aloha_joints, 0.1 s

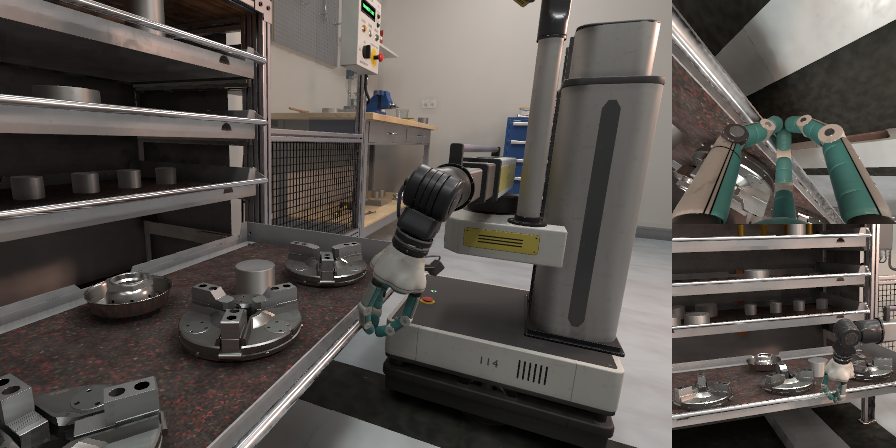R joints -86 97 112 -19 -89 -34, 176 642 21, 32 1 -95, -48 87 -15, 4, tips 0 -10 147, 9 5 146, -9 5 147. Torso joints 184. Camera -20 1230 328, 41 -89 -21, -90 -43 3
[-1.497, 0.097, 0.112, -0.323, -1.546, -0.597, 0.03, 0.000, -0.010, 0.147, 0.009, 0.005, 0.146, -0.009, 0.005, 0.147, 0.184]

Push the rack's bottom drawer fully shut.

[-1.486, 0.097, 0.112, -0.324, -1.542, -0.607, 0.03, 0.000, -0.010, 0.147, 0.009, 0.005, 0.147, -0.009, 0.005, 0.147, 0.183]
